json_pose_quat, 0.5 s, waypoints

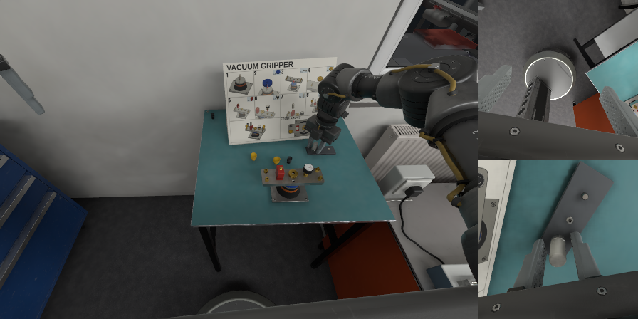R 645 -344 24, 0 0 -100, -80 -60 0, 32. L 391 340 420, 0 0 -100, 61 -79 0, 110. Base. Camera 126 -6 623, 63 -5 -78, -9 -100 0
{"right": {"position": [0.645, -0.344, 0.024], "rotation": [0.002, -0.895, 0.446, -0.001], "gripper": 0.032}, "left": {"position": [0.391, 0.340, 0.420], "rotation": [0.002, 0.947, 0.321, 0.001], "gripper": 0.110}, "base": [0.000, 0.000, 0.000]}

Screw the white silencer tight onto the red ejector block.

{"right": {"position": [0.644, -0.344, 0.025], "rotation": [0.002, -0.894, 0.447, -0.002], "gripper": 0.029}, "left": {"rotation": [0.003, 0.947, 0.321, -0.001]}, "base": [0.000, 0.000, 0.001]}
